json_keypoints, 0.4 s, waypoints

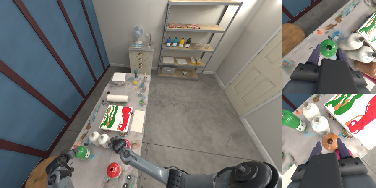R 543 5 242, 55 15 -82, 25 -97 0, 54. L 664 292 243, 57 -7 -82, -13 -99 0, 54. Base. Head -36 48. Camera 224 -46 1078, 54 -39 -74, -59 -81 0
{"right": {"points": [477.0, -12.3, 340.5, 534.1, 40.7, 242.2, 552.7, -30.5, 242.1]}, "left": {"points": [595.7, 301.0, 341.1, 658.7, 255.5, 242.5, 668.3, 328.6, 242.5]}, "base": [0.0, 0.0, 0.000], "head": [-0.628, 0.839]}

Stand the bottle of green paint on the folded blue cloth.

{"right": {"points": [476.9, -12.4, 340.5, 534.1, 40.6, 242.1, 552.6, -30.6, 242.0]}, "left": {"points": [611.3, 297.4, 302.5, 674.5, 255.3, 203.9, 683.6, 320.4, 203.9]}, "base": [-0.1, 0.2, 0.000]}
